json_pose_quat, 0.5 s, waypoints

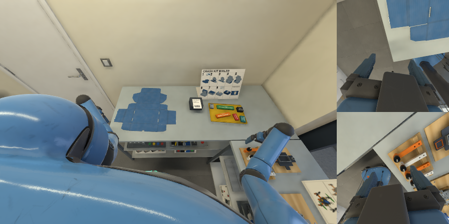R 553 -414 168, 0 0 -100, 0 -100 0, 94. L 308 674 169, 0 0 -100, 0 -100 0, 94. Base. Head 23 55. Camera 93 25 910, 53 22 -82, 39 -92 0
{"right": {"position": [0.553, -0.414, 0.168], "rotation": [0.001, -1.000, 0.000, -0.001], "gripper": 0.094}, "left": {"position": [0.308, 0.674, 0.169], "rotation": [0.001, -1.000, 0.000, -0.001], "gripper": 0.094}, "base": [0.000, 0.000, 0.000], "head": [0.397, 0.961]}

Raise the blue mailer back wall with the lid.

{"right": {"position": [0.555, -0.412, 0.167], "rotation": [0.000, -1.000, 0.000, 0.000]}, "left": {"position": [0.310, 0.675, 0.166], "rotation": [0.000, -1.000, 0.000, 0.000]}, "base": [0.053, 0.029, 0.178]}
